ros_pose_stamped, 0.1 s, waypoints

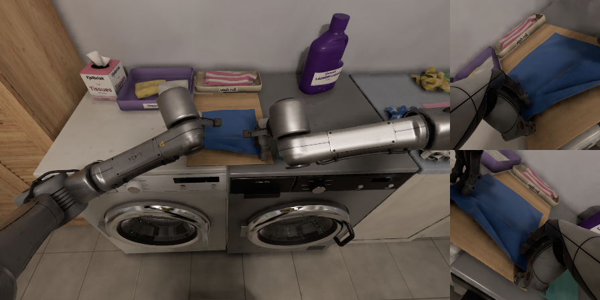R 580 -113 37, -6 0 -100, 100 6 -6, 37, tips 14 24 134, 25 77 135, 7 77 135, -11 78 132. L 609 85 42, -7 0 -100, -100 1 7, 33, tips 15 -26 134, 25 -75 135, 7 -76 135, -11 -76 132. Base. Head 0 49. Camera 134 0 552, 66 0 -75, 0 -100 0
right_pose: {position: {x: 0.5801, y: -0.1125, z: 0.0366}, orientation: {x: -0.684, y: -0.729, z: 0.023, w: 0.023}}
right_gripper: {position: 0.0371}
right_thumb: {thumb_x: 0.0142, thumb_y: 0.0240, thumb_z: 0.1342}
right_index: {index_x: 0.0249, index_y: 0.0774, index_z: 0.1351}
right_middle: {middle_x: 0.0066, middle_y: 0.0773, middle_z: 0.1352}
right_ring: {ring_x: -0.0112, ring_y: 0.0780, ring_z: 0.1316}
left_pose: {position: {x: 0.6090, y: 0.0848, z: 0.0421}, orientation: {x: 0.703, y: -0.711, z: -0.022, w: 0.024}}
left_gripper: {position: 0.0330}
left_thumb: {thumb_x: 0.0145, thumb_y: -0.0262, thumb_z: 0.1344}
left_index: {index_x: 0.0250, index_y: -0.0752, index_z: 0.1355}
left_middle: {middle_x: 0.0065, middle_y: -0.0756, middle_z: 0.1353}
left_ring: {ring_x: -0.0115, ring_y: -0.0758, ring_z: 0.1315}
base: {forward: 0.0000, left: 0.0000, turn_left: 0.000}
head: {pan: 0.000, tilt: 0.851}

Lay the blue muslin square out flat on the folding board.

right_pose: {position: {x: 0.5802, y: -0.1102, z: 0.0359}, orientation: {x: -0.688, y: -0.724, z: 0.044, w: 0.042}}
right_gripper: {position: 0.0433}
right_thumb: {thumb_x: 0.0133, thumb_y: 0.0199, thumb_z: 0.1343}
right_index: {index_x: 0.0249, index_y: 0.0818, index_z: 0.1351}
right_middle: {middle_x: 0.0066, middle_y: 0.0817, middle_z: 0.1352}
right_ring: {ring_x: -0.0112, ring_y: 0.0824, ring_z: 0.1316}
left_pose: {position: {x: 0.6118, y: 0.0829, z: 0.0376}, orientation: {x: 0.703, y: -0.709, z: -0.044, w: 0.042}}
left_gripper: {position: 0.0394}
left_thumb: {thumb_x: 0.0136, thumb_y: -0.0217, thumb_z: 0.1344}
left_index: {index_x: 0.0250, index_y: -0.0797, index_z: 0.1355}
left_middle: {middle_x: 0.0065, middle_y: -0.0797, middle_z: 0.1353}
left_ring: {ring_x: -0.0115, ring_y: -0.0804, ring_z: 0.1315}
base: {forward: 0.0005, left: -0.0005, turn_left: 0.000}
head: {pan: 0.006, tilt: 0.858}
